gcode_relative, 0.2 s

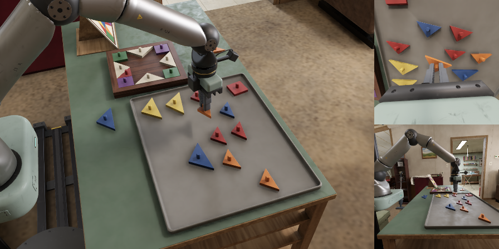R 645 52 96, 0 0 -100, 22 -98 0, 11. Base. Camera 395 -687 800, 18 68 -71, 95 -29 -5

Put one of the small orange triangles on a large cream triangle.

G91 G1 X-21.9 Y39.2 Z-0.4 A-0.1 B0.0 C-4.8 S0.0
